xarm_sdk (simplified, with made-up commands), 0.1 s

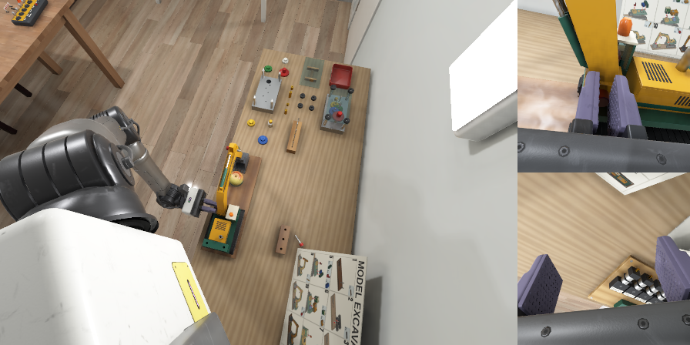R 60 -239 210, -2 -1 -100, 2 -100 1, 94. L 138 290 106, 72 -69 0, -69 -72 0, 12. Base. Head 61 69. Camera 187 49 937, 18 31 -93, 87 -49 0
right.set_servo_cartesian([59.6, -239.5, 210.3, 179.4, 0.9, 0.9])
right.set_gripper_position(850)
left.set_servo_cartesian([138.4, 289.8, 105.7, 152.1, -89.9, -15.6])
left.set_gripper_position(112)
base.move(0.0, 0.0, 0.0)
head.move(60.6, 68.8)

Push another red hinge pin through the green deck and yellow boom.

right.set_servo_cartesian([59.6, -239.5, 210.2, 179.5, 0.8, 0.9])
left.set_servo_cartesian([138.3, 289.7, 105.7, 157.7, -89.9, -21.2])
left.set_gripper_position(221)
base.move(-0.1, -0.1, 0.0)
head.move(60.5, 68.8)
